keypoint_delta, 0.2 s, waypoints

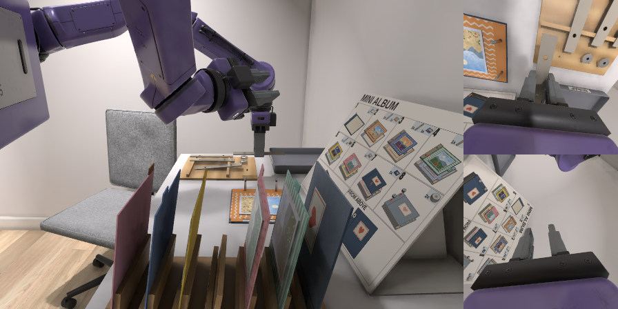R 65 52 596, 73 2 69, -40 -80 44, 32. L 80 262 867, 0 100 0, 2 0 100, 23. Base. Camera 348, 0 30 95, 100 0 0

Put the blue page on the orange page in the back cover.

R521489463481493525471508521 L499503479499500477500500523 B500500500
